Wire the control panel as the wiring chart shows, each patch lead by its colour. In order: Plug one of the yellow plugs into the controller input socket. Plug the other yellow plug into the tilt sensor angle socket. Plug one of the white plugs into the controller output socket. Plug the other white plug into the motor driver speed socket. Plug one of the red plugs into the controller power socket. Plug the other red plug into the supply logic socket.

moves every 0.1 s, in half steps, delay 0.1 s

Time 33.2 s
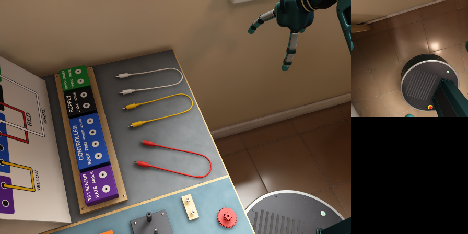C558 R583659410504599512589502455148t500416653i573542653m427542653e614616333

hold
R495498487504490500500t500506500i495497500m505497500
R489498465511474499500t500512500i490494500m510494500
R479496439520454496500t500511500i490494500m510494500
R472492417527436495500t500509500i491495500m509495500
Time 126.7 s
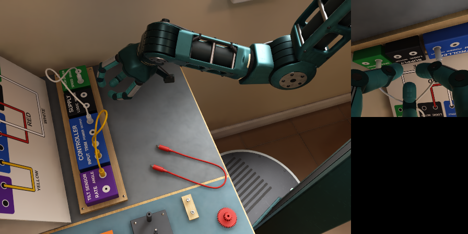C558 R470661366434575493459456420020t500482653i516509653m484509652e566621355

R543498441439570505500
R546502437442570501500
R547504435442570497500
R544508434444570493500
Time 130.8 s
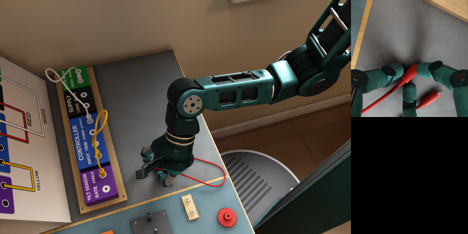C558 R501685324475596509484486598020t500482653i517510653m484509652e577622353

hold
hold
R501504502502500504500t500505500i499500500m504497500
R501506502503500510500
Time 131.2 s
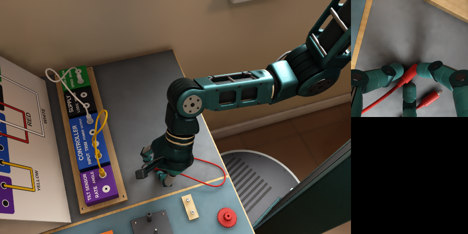C558 R501685324475596509484486598020t500482653i516509653m484509653e576622353

R500506500504500512500t500505500m505497500
R500506500506500511500t500501500i499499500m501500500
R499508503505500509500t500507497i489494495m509495495
R499508503503500505500t500514492i481489488m518490488
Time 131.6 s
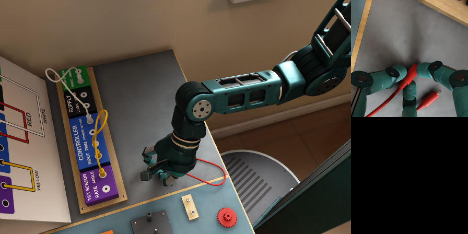C558 R501685324467594512485482597014t500487653i516509653m488507653e580623354

R499506503t500518489i476486484m524486483
R499504503m523487484
R501498502
R501494502i478487485m521488485
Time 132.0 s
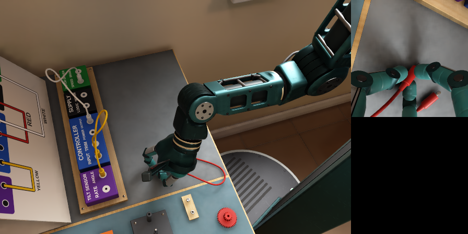C558 R501685324465593512485482597010t500488651i514508652m489506651e581623354

R500486500t500515492i481489487m518490488
R498478501t500512494i485491491m514492492
R500474500
R500474500
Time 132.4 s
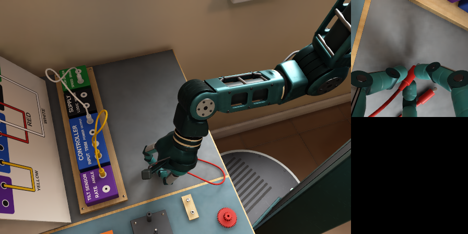C558 R501682324466593513485481597010t500488652i514508652m489506651e581623354

R500484500
R500494500
hold
hold
R499476507490508503500
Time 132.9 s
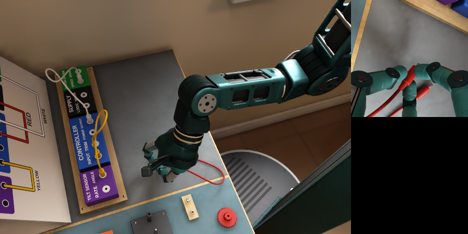C558 R501679324466593513485481597011t500488652i514508652m489506651e581623354

R501448515477520508500
R504418525465530511500
R505398531458534515500t500514493i482489489m516490490
R504386534457538516500t500516491i480488487m518489488
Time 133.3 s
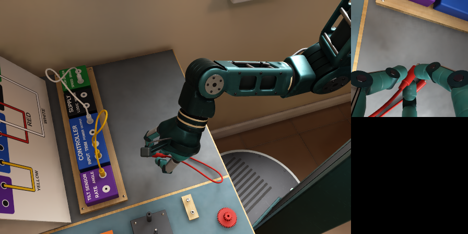C558 R501669327463593503498496600011t500488652i514508652m489506651e587623356

R503384532457538516500t500518490i478486485m520488486
R503384535457538513500
R503384539456538512500i478486485m520488487
R501386545456540512500i478486485m520488487
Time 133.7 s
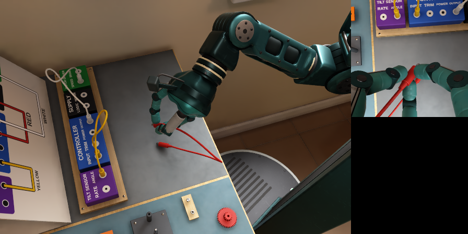C558 R502644333451586486524529593010t500488652i513508652m490506651e596622355

R498392553458542511500
R496410570461548507500
R490434589462554502500
R492468604467558497500i478486484m519488487
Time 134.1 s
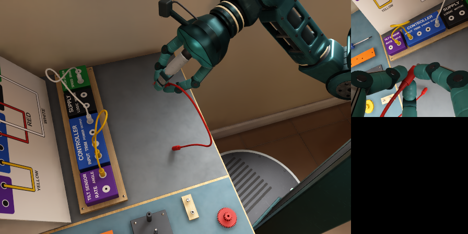C558 R501622345440577478546556569010t500488652i513508652m490506651e597622351

R495502607472560490500i478486484m519488487
R491550582469552480500i478486484m519488487
R482590548465540473500i478486484m519488487
R463606508465524476500i478486484m519488487
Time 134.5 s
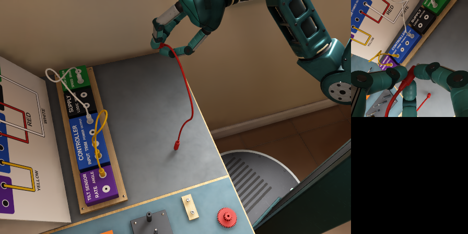C558 R499622365438577484571563530010t500488652i513508652m490506651e596622349

R445604482466512479500i478486484m519488487
R428592466472504485500i478486484m519488488
R415578459474498489500i478486484m519488488
R409568455475494491500i478486484m519488488
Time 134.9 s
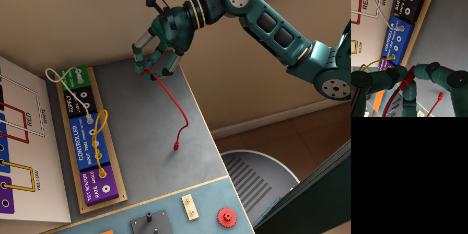C558 R489643362448581471583556507010t500488652i513508652m490506651e591623353

R406560455474492489500i478486484m519487488
R410558455474490484500i478486484m519487488
R418556455473490483500i478485484m519487488
R431558459475490479500i478485484m519487487
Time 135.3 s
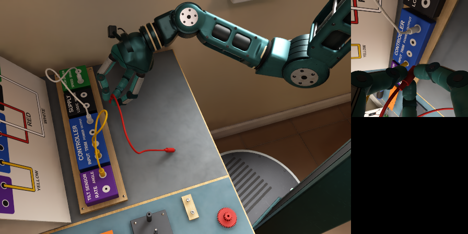C558 R471656353458578453587549502010t500488652i513508652m490506651e573622359

R446558465482492478500i478485484m519487487
R466550477487496480500i478485484m519487488
R484540486493498486500i478485484m519487488
R494522494498498492500i478485484m518487488
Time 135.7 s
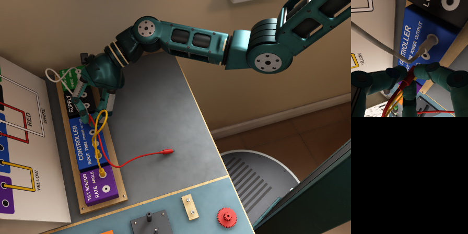C558 R459667345473575440594535501010t500488652i513508652m490506651e555617364

Rt500516492i481487487m515489490
R500500500500500500500t500512494i485489490m512491493
Ri485489490m512491493
Rt500513493i485488489m512491493
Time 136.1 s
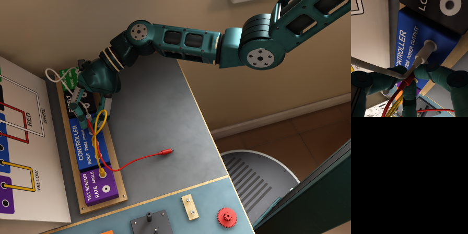C558 R459670344476575439595531501010t500488652i513508652m490506651e551616364

Ri485488489m512490492
Ri485488489m512490492
R503500501i485488489m512490492
R504504503i485488489m512490492
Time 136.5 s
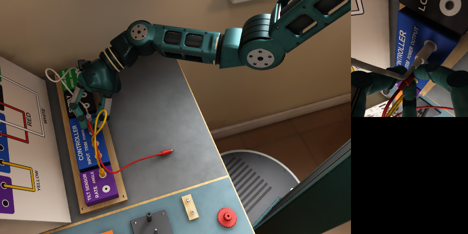C558 R459670344476575439595531501010t500488652i513508652m489506652e551616364

R502506504i485488489m512490492
R501504502i485488489m512490493
R501504502i485488489m511490493
R500506500i485488489m511490493
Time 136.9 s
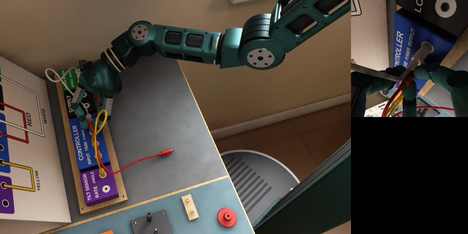C558 R459671345476575439595531501010t500488652i513508652m489506652e552616364

R500506500i485488489m512490492
R500506500i485488489m511490492
R500508500i486488490m511490493
R500508500i486488490m511490493
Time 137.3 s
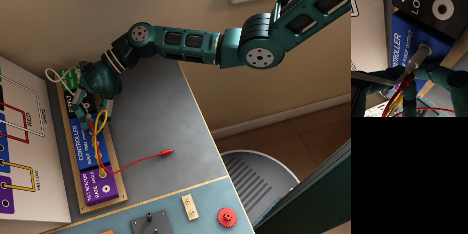C558 R459672345476575438595531501010t500488652i513508652m489506651e551615364

R500508500t500515492i484487488m514488491
Rt500516490i482486486m516487489
Rt500518489i480485484m518486487
Rt500518490i480485485m518486488
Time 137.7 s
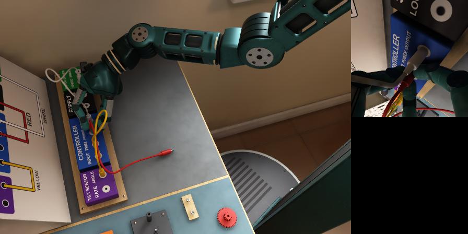C558 R459673345476575438595532501009t500488651i513507651m489506651e551615365

Ri480485485m518486488
R501504497507500496500t500513493i485487489m512489492
R500504496519500492500t500510495i489490492m508491495
R500502496527500488500t500508496i492492494m505493497
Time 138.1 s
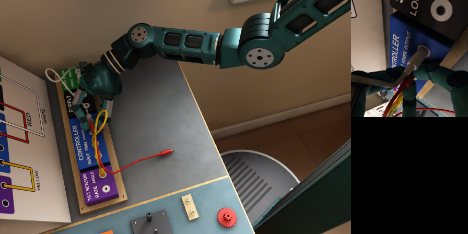C558 R459673345477577441595530502009t500488651i513507651m489506651e551615364

R500502496531500486500t500506497i495493496m503495498
R501502497534500487500t500505498i497495497m503496498
R501500497534500487500t500504499i498496499m503496499
R499500498526500489500t500503499i500498500m503496499
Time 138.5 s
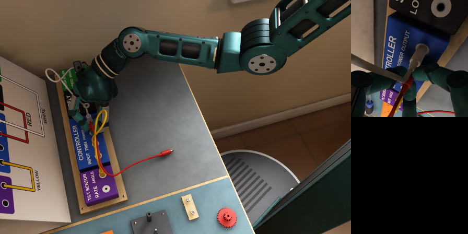C558 R459673344484590460598521508009t500488651i511506650m488507652e551615361

Rt500502499i501499500m502496498
R499502498504500498500i502499500m502497498
R500502500i501499500m502497498
Ri501499501m502497499
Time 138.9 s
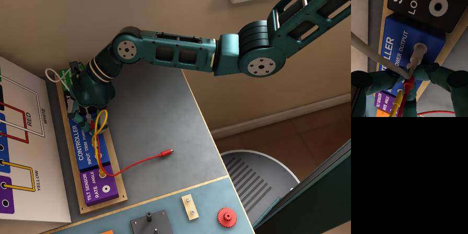C558 R459673344488594468598516509010t500488651i512507651m488507652e549615359

Ri501499501m502497499
Ri501499500m502497499
Ri501499500m502497499
Rt500501500i500499500m502497499
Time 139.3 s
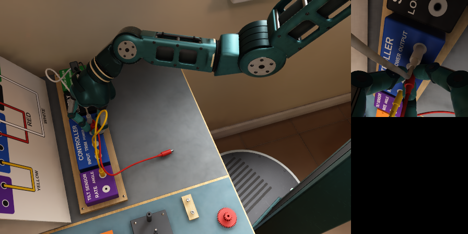C558 R459673344488594468598516509010t500489651i513507651m488507652e549615359

R499500498506500499500t500504498i495496497m507494496
R498500496512500496500t500508496i489492493m512490492
R497500495516500492500t500511494i487491491m514489490
R496500493519500490500i488491493m514490491
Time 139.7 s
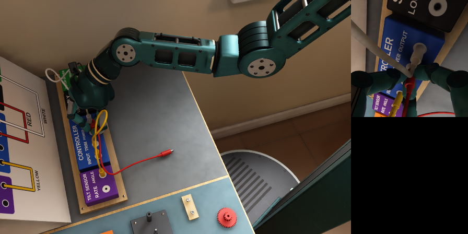C558 R459673344490596473599514510007t500489651i512507651m490506651e549615358

R496502493516500492500i488492493m513490491
R498506496i488492493m513490491
R500508500502500499500t499511495i487491492m514489491
Rt499512493i485490490m516488488
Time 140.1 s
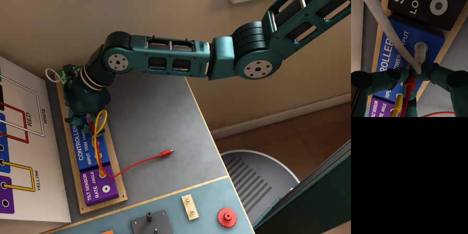C558 R459674343494598482599508511007t500490650i512507650m490506651e546613356

Rt499514492i482488488m518487486
Rt499515492i481488488m519486486
Ri482488488m519486486
Ri482488488m519486486
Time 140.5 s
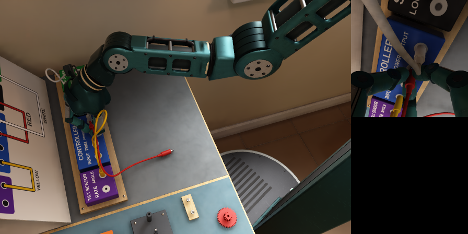C558 R459674343494598482599508511006t500490650i511507650m491505650e546613356

Rt499517490i478486485m522484483
R499506498t499518489i477486484m523484482
R499508498i477486484m523484482
R499514498t499518489i477486484m523484482
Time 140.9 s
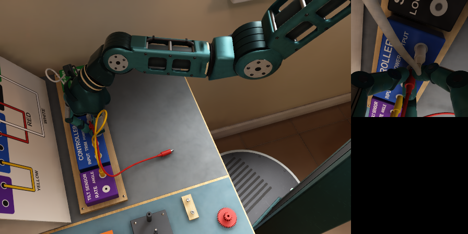C558 R459674343494598482599508511006t500491650i511507650m491505650e545613356

R501518497t499518489i477486484m523484482
R501522497t499518489i477486484m523484482
R501526497t499518489i477486484m523484482
R501530497t499518489i478486484m523483482
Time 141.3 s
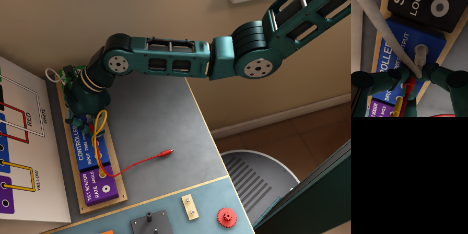C558 R458675343493598482599509511006t500491650i511506650m491505650e545613356

R501526497t499518489i478486485m523483482
R501524497i477486484
hold
hold
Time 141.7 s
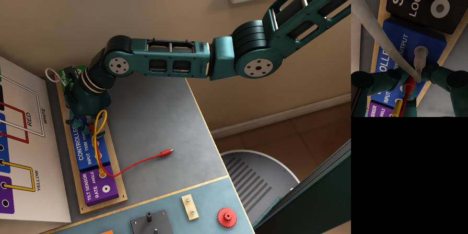C558 R458676343493598482599509511005t500491650i511506649m491505650e545613356

R501516497t500516491i479488487m522487485
R502510499t500511494i485491492m516491490
R502504499t500508496i489494494m512493493
R502500499t500505497i492495496m509495495
R502498499t500504498i494497497m507496497
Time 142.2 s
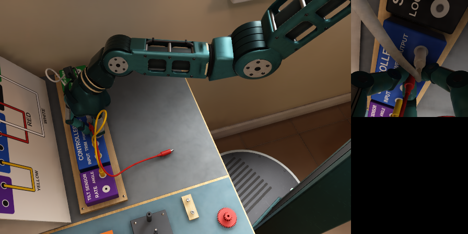C558 R459676343494598482599508511006t500490651i511507650m490506650e545613356

Rt500503499i495497498m505497498
Rt500501500i498499500m502499500
Ri499499500
Rt500501499m501499499
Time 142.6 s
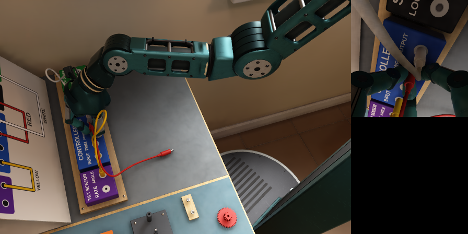C558 R459675343494598482599508511009t500488652i513507651m490506652e545613356

R500502500t500501499i499499499m501500499
R500504500t500500499i500500499m500500499
Rt500499500i501501500m499500500
Rt500498500i502501500m498501500
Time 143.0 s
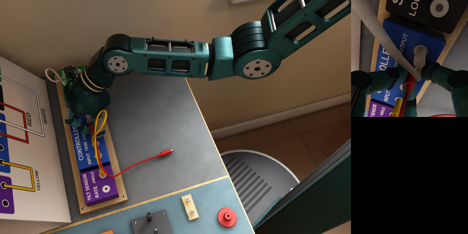C558 R459675343494598482599508511010t500488651i513507650m489506651e545613356

Rt500497500i503502500m498501500
Rm498501500
Ri504502501
hold
Ri504502502
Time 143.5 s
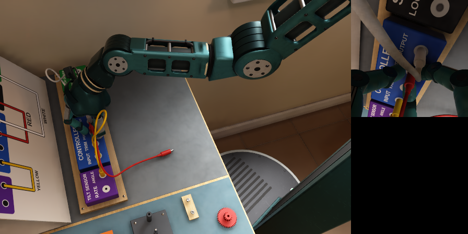C558 R459676343494598482599508511015t500485651i514508650m487508651e545613356

R501498502
R501492502i504502502
R502484504i504502502
R503470510t500498500i501501501m498501500
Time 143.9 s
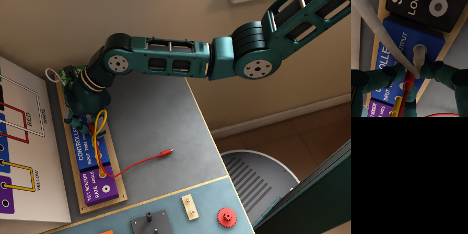C558 R459674344494598482599508511018t500485651i517510651m487508651e546613356

R509460518501500502500t500497501i499499501
R519452528497500508500i498499500m498501501
R530454536494500514500t500498501m498501501
R536466538493500517500
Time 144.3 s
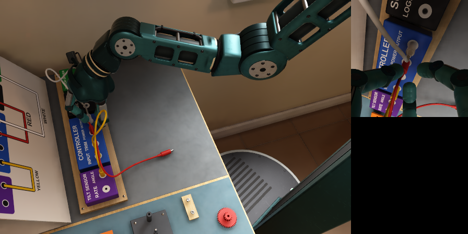C558 R461666348490598481599512511021t500482652i517510652m485509652e549615357

R531478533494500519500
R517488520
hold
R497500499500500500500
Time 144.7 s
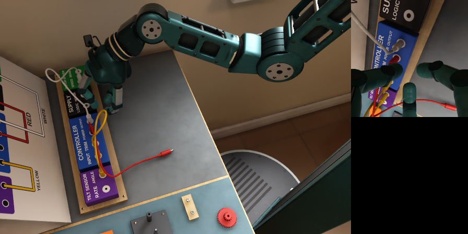C558 R467661354480595478597523510021t500481652i517510652m484509652e560619359

hold
R502500499503498501500
R508500498515484503500t500503499i496498498m504497498
R515500494529468507500t500501500i499500500m501500500
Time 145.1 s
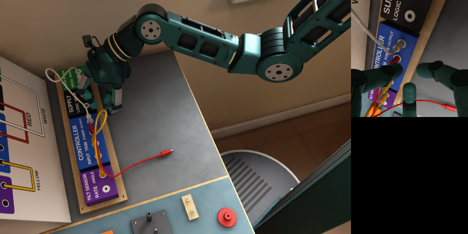C558 R466661354480596479597523512021t500481652i517510652m484509652e560619359

R521498489547450512500t500502499i497498499m503498499
R527498486558438515500t500499501i501501501m498501501
R524494485563432517500
R523492488563430517500
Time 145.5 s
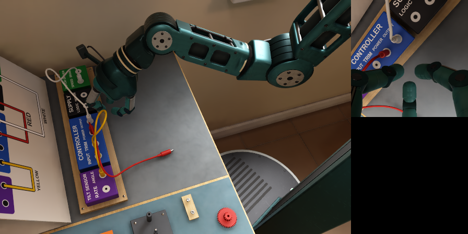C558 R471661352474596505581520555018t500482652i515509652m485508652e565620357

R521490489563428517500
R519488490562428515500
R519490490562428515500
R521494489561428513500
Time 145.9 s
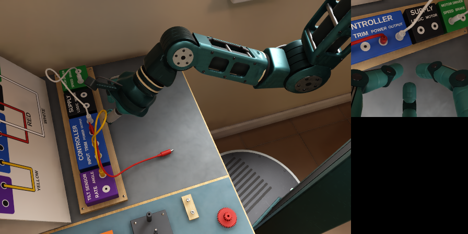C558 R475658350453584528541492591020t500482653i516509652m484509652e573622355

R526502489562428510500
R527506490562428506500
R526508489561426504500
R521506489561426504500
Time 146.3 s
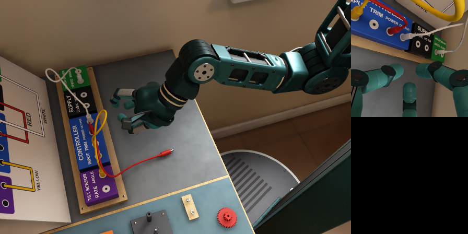C558 R480658348431565531493452587020t500482653i516509652m484509652e582623355

R520506487561424504500
R519506488560424502500
R519504488557424501500
R520504487556424500500
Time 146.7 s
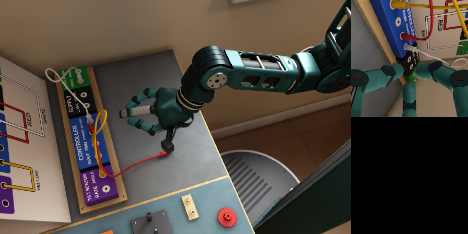C558 R483659345416553513457421543020t500482653i516509652m484509652e589623356

R520504487557424497500
R519504488556424495500
R519504488555422493500
R520506487554422492500
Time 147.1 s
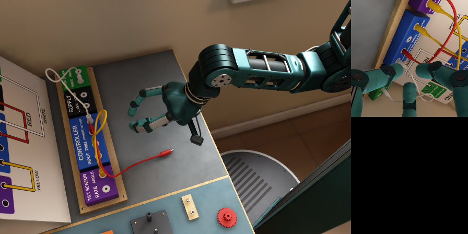C558 R488660342417554486449416480020t500482653i516509652m484509652e591623357

R519506488553422490500
R518506486553420488500
R518506486552420486500
R518508486550418483500
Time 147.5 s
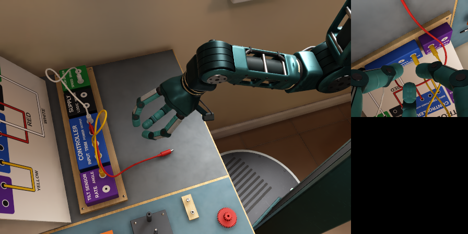C558 R492662339436569466471438427020t500482653i516509652m484509652e589623356

R518508486548418479500
R518510486547420478500
R519510485544418477500
R518510483543418475500
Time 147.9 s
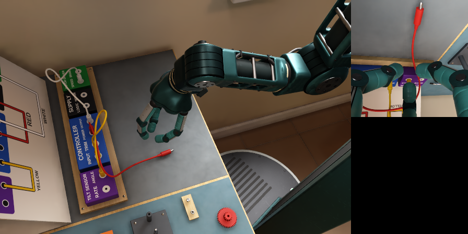C558 R497664336469589466516469406020t500482653i516509652m484509652e582623355

R518508486544418472500
R518508486542420469500
R517506489540424468500
R516502492536428470500
